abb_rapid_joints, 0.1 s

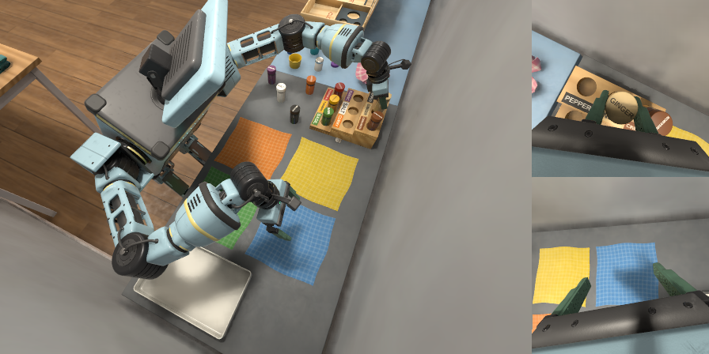R joints 136 32 -80 94 80 -86 47, 618 -122 223, 48 13 -87, 26 -97 0, 110. L joints -39 134 72 57 90 -71 29, 712 482 151, 42 14 -90, 31 -95 0, 41. Torso joints 327. Base. Camera 692 -337 927, -25 37 -89, 87 49 -4
T_ROB_R: MoveAbsJ [135.7,31.9,-80.0,94.0,80.4,-85.8,47.4], vmax, fine, tool0;
T_ROB_R: g_MoveTo 110.0;
T_ROB_L: MoveAbsJ [-38.9,133.9,72.3,56.9,90.3,-70.6,29.2], vmax, fine, tool0;
T_ROB_L: g_MoveTo 41.1;
Set_torso [326.8];
Set_base [0.0,0.0,0.0];

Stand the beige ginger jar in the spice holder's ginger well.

T_ROB_L: MoveAbsJ [-39.0,133.8,72.2,57.0,90.2,-70.4,29.3], vmax, fine, tool0;
T_ROB_L: g_MoveTo 31.2;
Set_base [-0.1,0.1,0.0];
